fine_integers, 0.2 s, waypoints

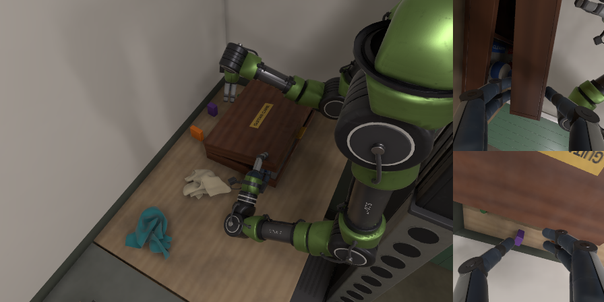R 576 -189 170, 13 0 -99, -39 92 -5, 45, tips 0 -31 145, 12 30 147, -12 31 147. L 330 6 113, 5 -97 -22, 19 -20 96, 46, tips 0 32 145, 12 -31 147, -12 -30 147. Base. Camera 114 593 983, 33 -52 -79, -87 -49 -3
57587,-18948,16970,-6102,29519,-441,4453,0,-3110,14509,1152,3027,14652,-1152,3078,14675,33045,566,11292,17782,2087,-928,4589,0,3228,14517,1152,-3099,14674,-1151,-3043,14679,0,0,0

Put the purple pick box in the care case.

60273,-18018,16731,-5767,29470,-422,4451,0,-3117,14504,1151,3037,14646,-1151,3088,14668,33102,709,11344,17827,2056,-937,3091,0,2220,14317,1151,-2175,14491,-1151,-2203,14476,4,2,1
